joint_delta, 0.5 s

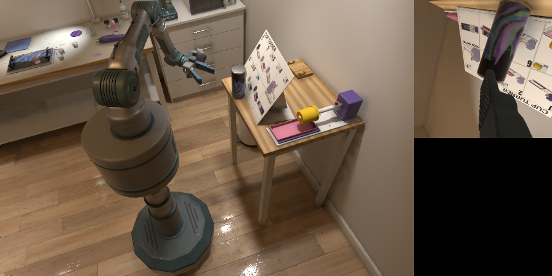R joints -61 75 81 -69 92 156, 479 337 988, 65 -75 -12, 75 66 -2, 90. Torso joints 353. Base. Camera 124 -820 1843, 15 64 -75, 94 -34 -10

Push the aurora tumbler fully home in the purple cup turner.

R494558441382522498500 B500500500
